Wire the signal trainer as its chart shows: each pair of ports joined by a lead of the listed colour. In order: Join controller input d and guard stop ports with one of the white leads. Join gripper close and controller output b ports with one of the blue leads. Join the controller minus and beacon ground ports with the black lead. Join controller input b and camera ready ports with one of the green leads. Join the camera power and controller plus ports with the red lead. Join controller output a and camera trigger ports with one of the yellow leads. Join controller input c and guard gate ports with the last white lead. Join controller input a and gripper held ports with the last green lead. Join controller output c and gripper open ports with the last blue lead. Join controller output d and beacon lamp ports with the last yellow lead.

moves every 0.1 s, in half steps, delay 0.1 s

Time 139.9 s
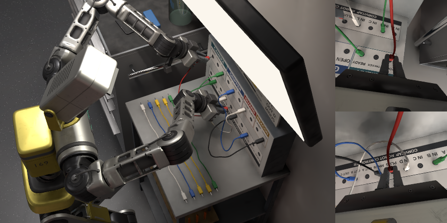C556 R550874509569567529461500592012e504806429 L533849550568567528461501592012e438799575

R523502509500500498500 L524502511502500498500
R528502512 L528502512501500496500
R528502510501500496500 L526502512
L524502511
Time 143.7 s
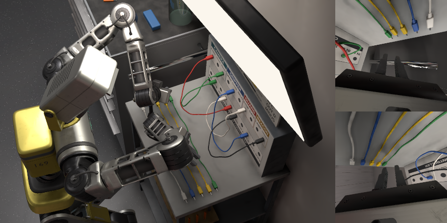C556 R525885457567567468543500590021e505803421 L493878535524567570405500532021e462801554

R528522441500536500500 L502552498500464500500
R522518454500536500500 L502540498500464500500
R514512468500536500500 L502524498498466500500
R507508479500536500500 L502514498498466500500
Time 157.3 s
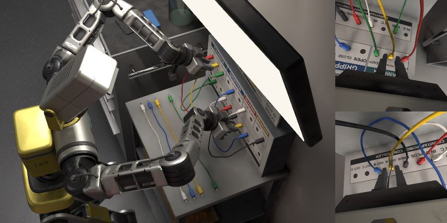C556 R556870487569567529461500592022e505801407 L534846538569567529461500592022e443795570

R421488457500512502500 L417494471500488500500
R413498454498516500500e488476486 L411502470500484500500
R409510456498522500500e491480507 L409510471500478502500
R408518461500528500500 L411516470500472502500
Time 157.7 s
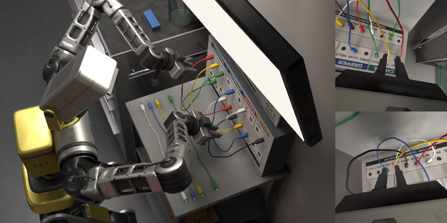C556 R538868478571567522470500595022e502796403 L516845532566566535453501588022e439791570

R415522460500530500500 L417522471500470502500
R427524456498532500500 L424528476500468500500e531480459
R445522455498534500500 L435536485500466500500e536486456
R463522453500536500500 L447546493500464502500e544500457
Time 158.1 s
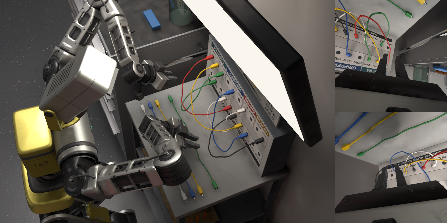C556 R522872469574567508489500599022e503796408 L500849527558566547437501577022e443787564

R481522448500538502500 L458556500498464502500e549514461
R490520445498538502500 L466560503500464500500
R494520444498536500500 L468560503500464500500
R496520446500536500500 L466562503500462502500e544522457
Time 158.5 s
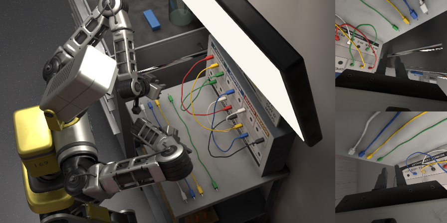C556 R517877458573567488517500599022e504799412 L490860526543566561418501557022e454790555

R496518446500538500500 L466562503498462502500e536512454
R496520446500538500500 L468560503498464500500
R497520448500536500500 L468558505500464500500
R495520450500536500500 L470556504500464500500
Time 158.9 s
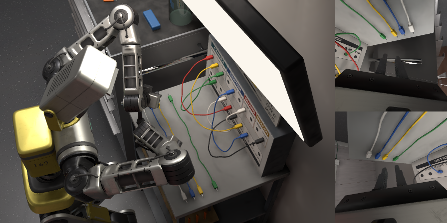C556 R516881446567567468543500590022e506803410 L483874527524567570405500532022e463795546

R494518456500538500500 L472550502500464500500
R493518465500538500500 L476542501500464500500
R492520475498536500500 L482534501500466500500
R492520483498536502500 L484526498498466500500
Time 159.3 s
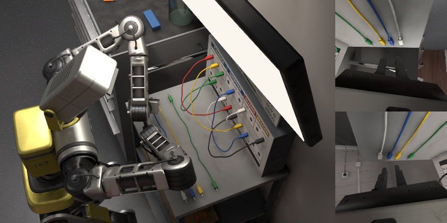C556 R515885436554567448570500572022e508809409 L476886528501567575400500502022e469806543

R492520487500536500500 L486522498498466500500
R490520487500536500500 L488520498500468500500
R490518489500534500500 L490518497500472500500
R495514491500528500500 L492514499500476500500
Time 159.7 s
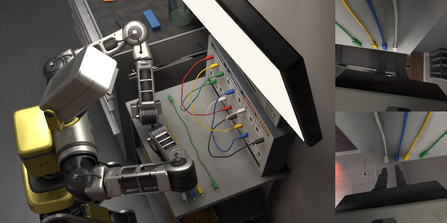C556 R513890433539567437585500553022e509813410 L474890527485567573402500479022e470810544

R495510495500518500500 L494510499500482500500
R497508496500512500500 L496506499500488500500
hold
L500502500
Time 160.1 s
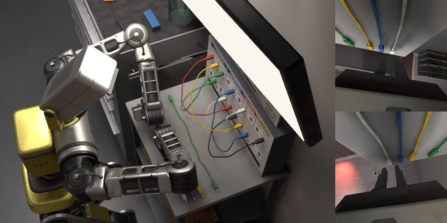C556 R512892432528567431593500538022e509817410 L472892527474567570406500465022e471813545

hold
hold
R500510500 L500508500
R500520498502502500500 L500518500
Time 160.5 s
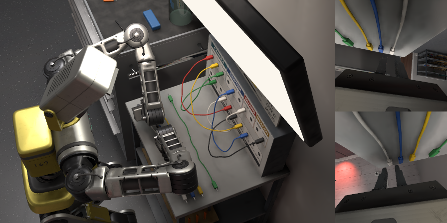C556 R512893432528567431592500538022e510817410 L472893527474567570406500465022e471814544

R500524498 L502522500500498500500
R500520500e501510508 L502520500
R500512500e499500510 L500514500
R500504500e500500502
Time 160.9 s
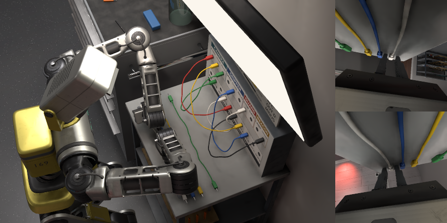C556 R512897431528567431593500537022e510819411 L472897527473567570407500464022e472816544

Re500502500
R500500500500502500500
hold
R500500500500500500478 L500500500498500500478
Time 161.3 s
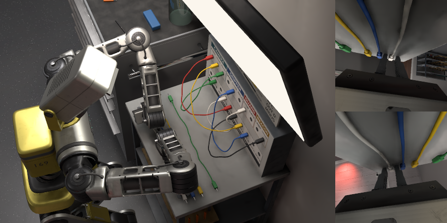C556 R512897431527567431593500536022e510819411 L472897527474567570407500464022e472817544

hold
hold
hold
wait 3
R500492500 L500494500
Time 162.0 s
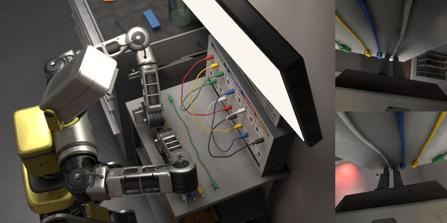C556 R512897431527567431593500537012e510819411 L472897527473567569407500464012e472816544

R500484500 L498484500
R498472500500494500500 L498474500500504500500
R498464500500488500500 L500468500500510500500
R504458501500482500500 L504466499502518500500
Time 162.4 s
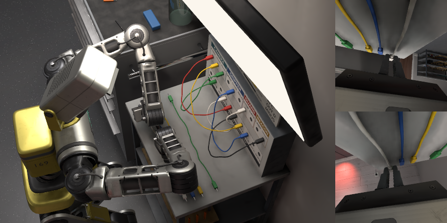C556 R512892431530567433591500541012e509815409 L472892527476568570405500468012e471813545

R509456505498474500500 L508466501502524502500
R509456509500468498500 L512470500500528502500e493468493
R510458511500464498500 L516474500500532500500
R510460515500464500500 L518476495500534500500
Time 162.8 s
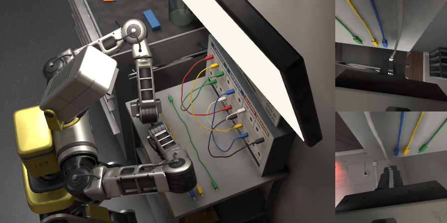C556 R514882433546567441579499561012e507807406 L475886527491567574401500488012e469806544

R511460521500464500500 L521476493500534500500
R510458525500464500500 L525478488500534500500
R508458529500462500500 L528482484500536500500
R509456535500462500500 L532484481500536500500
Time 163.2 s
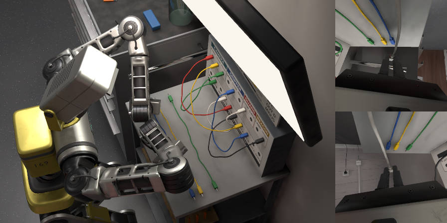C556 R516874437558567454562499578012e505802404 L479881525508567574401500511012e468803543

R512454539500464500500 L533484479500536498500
R512454541500464500500 L535484477500536498500
R510456541500462500500 L537486477500538500500
R510456541500462498500e481470480 L537486477500538500500
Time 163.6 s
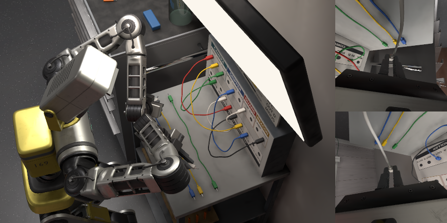C556 R518864446569567472538500593012e502795401 L487878520529567569408500538012e467799541

R510454541500462498500 L537486477500538500500
R510454543500462500500 L537486479500536500500
R512456543500464500500 L537486479500536500500
R522462539500464500500 L544488486500538500500
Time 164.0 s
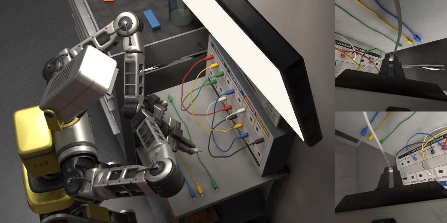C556 R520853457574567495506500600012e497789394 L496874515549567556424500566012e465795542

R534470538500462500500 L552492497498538500500
R552480537502462500500 L564494509498538498500e475492538
R566488537502464500500 L574496520500536498500
R578496535500468500500 L579500527500532500500
